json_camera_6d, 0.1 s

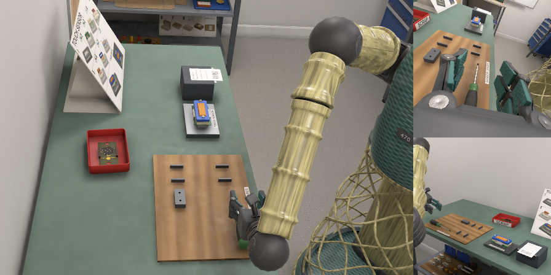R 103 163 1295, -12 -33 94, 99 2 13, 61. Base. Camera 1066, 10 -77 -63
{"arm": {"position": [0.103, 0.163, 1.295], "rotation": [0.064, -0.944, -0.322, 0.991, 0.021, 0.135], "gripper": 0.061}, "base": [0.000, 0.000, 0.000]}

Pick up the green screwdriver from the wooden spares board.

{"arm": {"position": [0.101, 0.162, 1.296], "rotation": [0.063, -0.945, -0.321, 0.991, 0.021, 0.133], "gripper": 0.061}, "base": [0.000, 0.000, 0.018]}
